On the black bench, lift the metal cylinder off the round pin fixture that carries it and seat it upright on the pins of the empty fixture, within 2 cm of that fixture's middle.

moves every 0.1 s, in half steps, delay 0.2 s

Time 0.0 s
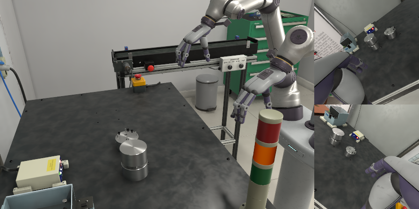C526 R534593540501600500406501466106t516488636i528615637m506616638r482616634 L572606451500600499593500536106t517512636i528385637m506384638r482384634

hold
L492500499502498502500
L480500496505494506500
L463502491509488509500
L445504487513484513500
L430506484515480515500
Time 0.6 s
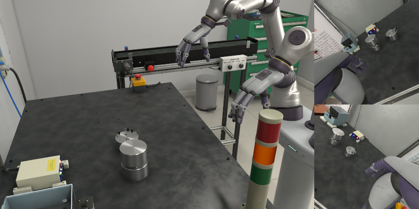C526 R534593540501600500406501466106t516488636i528615637m505616638r482616634 L569606450498600502592502539106t517512636i528385637m505384638r482384634

L422506483518478518500
L416506482520476520500
L420506483520476520500
L416506484520476520500
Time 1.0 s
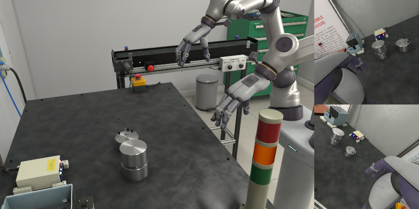C526 R534593540501600500406501466106t516488636i528615637m506616638r482616634 L553608447485598513584506553106t517512636i528385637m505384638r482384634

L416508482518476520500
L416510484518474520500
L418508486520474520500
L420506485520476520500
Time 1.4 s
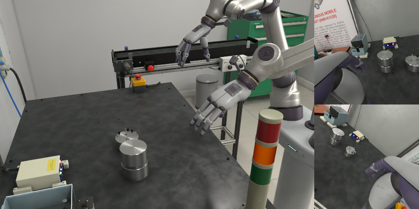C526 R534593540501600500406501466106t516488636i528615637m505616638r482616634 L534609444469592523572508569106t517512636i528385637m505384638r482384634

L422510485520476520500
L420512485520476522500
L418512486520476522500
L416512486520474520500
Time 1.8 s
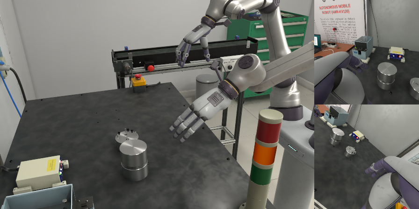C526 R534593540501600500406501466106t516488636i528615637m505616638r482616634 L517611441452583529558505582106t517512636i528385637m505384638r482384634

L414514486520474520500
L418514486516480517500
L426514485509488511500
L439514490
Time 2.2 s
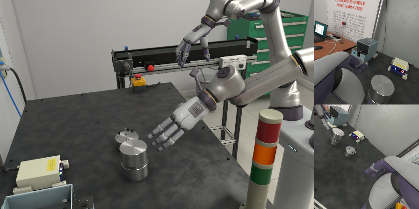C526 R534593540501600500406501466106t516488636i528615637m505616638r482616634 L498614438435570530542500591106t517512636i528385637m506384638r482384634

L457512492
L476506496500498502500
hold
hold
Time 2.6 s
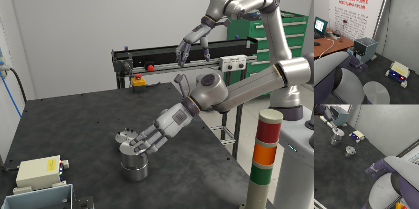C526 R534593540501600500406501466106t516488636i528615637m505616638r482616634 L486617436432567530539498592106t517512636i528385637m505384638r482384634

hold
L498502500
L492512503
L486526505
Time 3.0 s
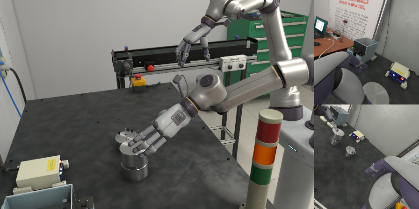C526 R534593540501600500406501466106t516488636i528615637m505616638r482616634 L486617436431567529538498593106t517512636i528385637m505384638r482384634

L483538508
L479544508
L477550510
L479548508
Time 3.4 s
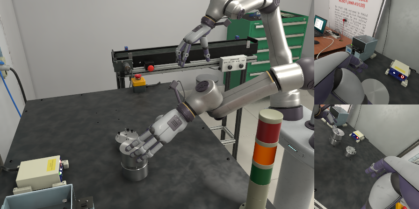C526 R534593540501600500406501466106t516488636i528615637m506616638r482616634 L483623437432567529538498593106t517512636i528385637m505384638r482384634

L481540508
L484530505
L492516503
L498504500
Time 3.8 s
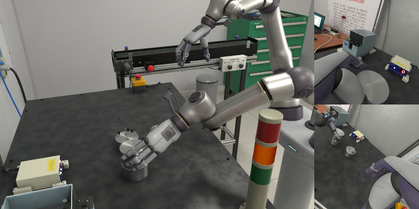C526 R534593540501600500406501466106t516488636i528615637m506616638r482616634 L478633439432567529538498593106t517512636i528385637m505384638r482384634

hold
hold
Lt500495501i500505501m500505500r500505500
hold
Li499506501m500505500r500505500
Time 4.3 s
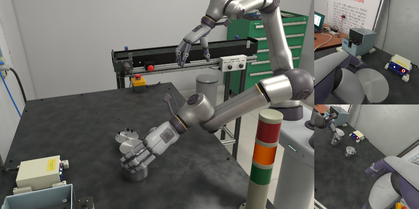C526 R534593540501600500406501466106t516488636i528615637m505616638r482616634 L478634439431567529538498593106t517512636i528385637m506384638r482384634

Lt500494500i500504500m500505500r500505500
Li500504500m500505500r500505500
Lt500495500i500503500m500505500r500505500
Lt500495500i500504500m500505500r500505500
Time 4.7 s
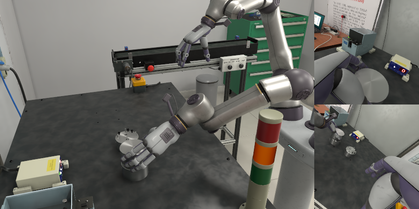C526 R534593540501600500406501466106t516488636i528615637m506616638r482616634 L478634439431567529538498593096t517504637i528393638m506391638r483391634

Lt500495500m500505500r500505500
Lt500495500i500499500m500505500r500505500
Lt500498500m500505500r500505500
Lt500493501i500504501m500502500
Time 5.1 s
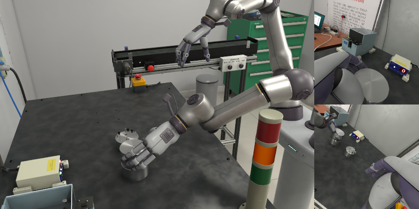C526 R534593540501600500406501466106t516488636i528615637m506616638r482616634 L478634439431567529538498593086t517499637i527396638m506397638r484397634

Lt500480500i499512501m500506500
Lt501467498i499519500m500510499
Lt502465497i499519500m500511499
Lt502465496m500512499r500501500
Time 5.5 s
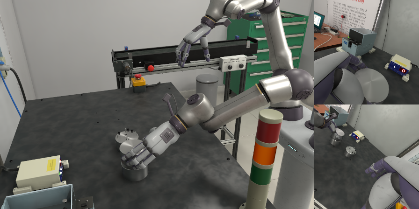C526 R534593540501600500406501466106t516488636i528615637m506616638r482616634 L478634439431567529538498593083t517497637i527397639m506398638r484401634

hold
Li499518500m500512499
L500496500
L500488500
L500476498
L500462498i499519501m500513499r500505500
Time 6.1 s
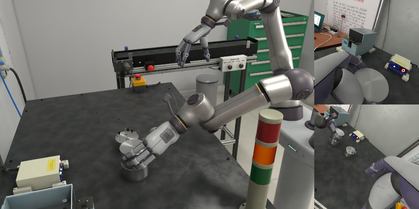C526 R534593540501600500406501466106t516488636i528615637m506616638r482616634 L478634439432567530538498593082t517496637i527398638m506398638r484402634

L502456498
L504460498
L502470498t506465497r500505500
hold
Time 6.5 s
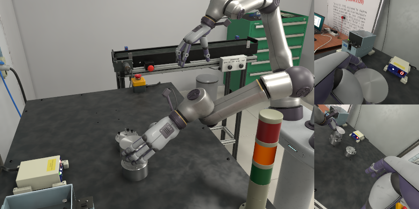C526 R534593540501600500406501466106t516488636i528615637m505616638r482616634 L478629439432567529538498593082t514496637i527398638m506398638r484402634

hold
L502496500
Lt506465496r500503500
L499496508
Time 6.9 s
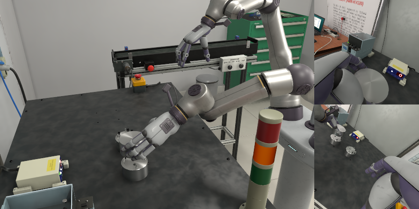C526 R534593540501600500406501466106t516488636i528615637m506616638r482616634 L478626439432567529538498593082t515496637i527398638m506398638r484403634

L494496523
L488496545
L484494566
L480494582
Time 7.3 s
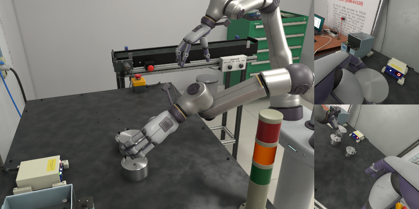C526 R534593540501600500406501466106t516488636i528615637m506616638r482616634 L477626442432567529538498593082t516496637i527398638m506398638r484403634

L476494591
L475494599
L477494599
L480500582
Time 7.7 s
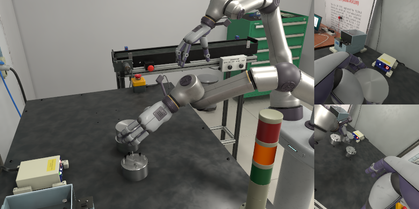C526 R534593540501600500406501466106t516488636i528615637m505616638r482616634 L472625461432567529538498593082t516496637i527398638m505398638r484403634

L485510560
L491516533
L495514514
L500512502
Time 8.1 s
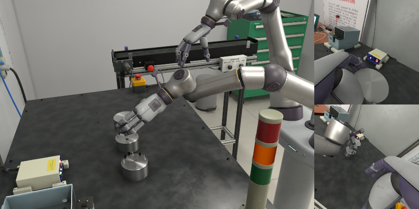C526 R534593540501600500406501466106t516488636i528615637m505616638r482616634 L468627476432567529538498593082t517496637i527398638m505398638r484403634

L502512498
L502510498
hold
hold
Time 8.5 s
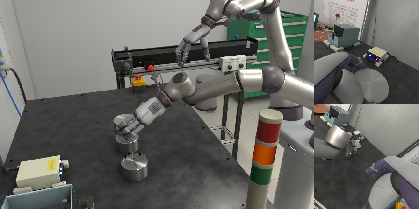C526 R534593540501600500406501466106t516488636i528615637m506616638r482616634 L468631477431567529538498593082t517496637i527398638m505398638r484403634

hold
hold
L500500498
L500506496
L500506496
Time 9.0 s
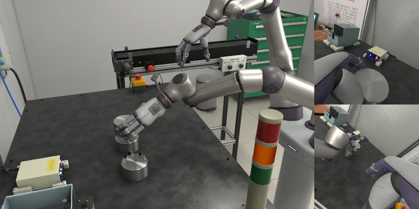C526 R534593540501600500406501466106t516488636i528615637m505616638r482616634 L468631477432567529538498593082t517496637i527398638m506398638r484403634

L502504496
L502500498
L504498500
L502498504i499518500r499501500
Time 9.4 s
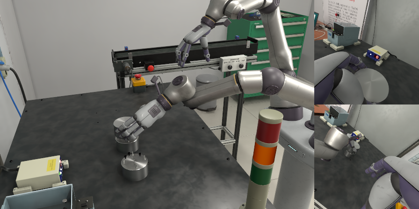C526 R534593540501600500406501466106t516488636i528615637m505616638r482616634 L468633477431567529538498593082t517496637i527398638m505398638r484403634

hold
L498496500
Lr499503500
L500502500
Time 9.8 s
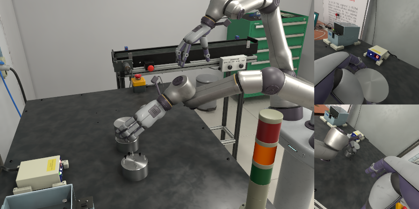C526 R534593540501600500406501466106t516488636i528615637m506616638r482616634 L468633477432567529538498593082t516496637i527398638m505398638r484403634

L502506498
hold
L502500500r499502500
hold
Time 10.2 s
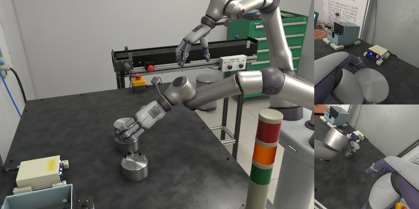C526 R534593540501600500406501466106t516488636i528615637m506616638r482616634 L468634477432567529538498593082t517496637i527398638m505398638r484403634

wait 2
L500500500t503474499i499514501m500509500r499501500
Lt501491500i500505500m500503500
Lt500501500i500499500m500499500r500499500
Lt500501500i500499500m500499500r500498500
Lt500501500i500498500m500498500r500497500
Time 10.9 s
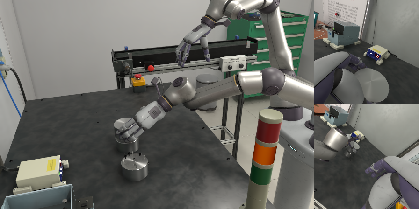C526 R534593540501600500406501466106t516488636i528615637m505616638r482616634 L468634477432567529538498593083t518497637i527397638m505398638r484403634

Lt500501500i500498500m500497500r500497500
Lt500506500i500495500m500494500r499493500
Lt500512499i501493500m500490500r499487500
Lt500512499m500490500r499489500
L500502500r499492500
Li500496500r500495500
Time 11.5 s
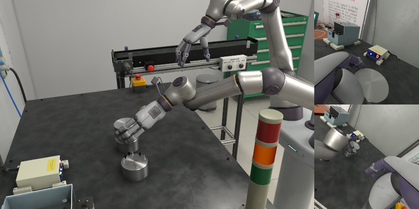C526 R534593540501600500406501466106t516488636i528615637m505616638r482616634 L468634477431567529538498593098t517505637i528391638m505391638r483394634

hold
L500498500r500498500
L506486495
L515468493
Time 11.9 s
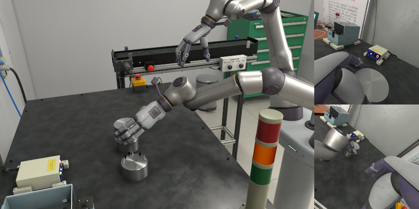C526 R534593540501600500406501466106t516488636i528615637m505616638r482616634 L468634477431567529538498593106t517513636i528385637m506384638r482385634

L525444488t499500500
L535426485
L545420484
L553426487
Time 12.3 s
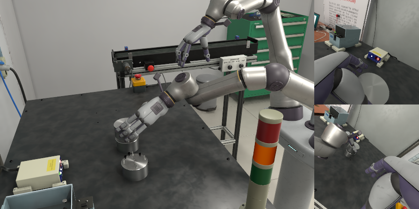C526 R534593540501600500406501466106t516488636i528615637m505616638r482616634 L471627475431567529538498593106t517513636i528385637m505384638r482384634

L564436492
L568450496
L556468499
L542480500
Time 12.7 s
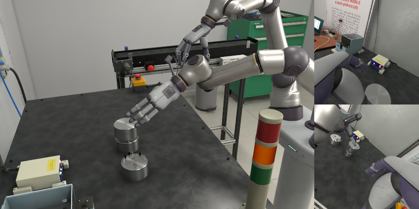C526 R534593540501600500406501466106t516488636i528615637m505616638r482616634 L482611472431566529538499593106t516513636i528385637m505384638r482384634

L520492500
hold
L500502500
hold
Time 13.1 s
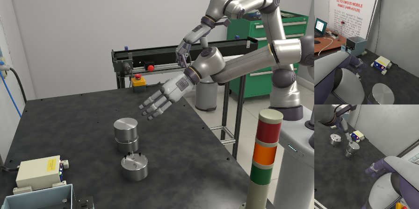C526 R534593540501600500406501466106t516488636i528615637m506616638r482616634 L491606472431566529538499593106t516513636i528385637m506384638r482384634

hold
hold
hold
hold
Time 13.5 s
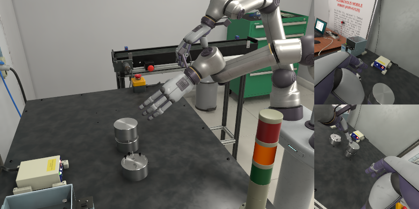C526 R534593540501600500406501466106t516488636i528615637m506616638r482616634 L492606472431567529538498593106t516513636i528385637m506384638r482384634

hold
hold
hold
hold
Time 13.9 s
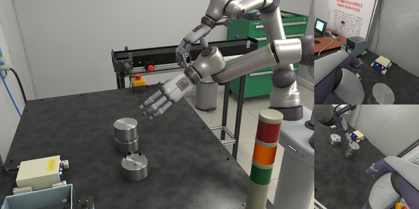C526 R534593540501600500406501466106t516488636i528615637m505616638r482616634 L492606472431567529538498593106t516513636i528385637m505384638r482384634

done
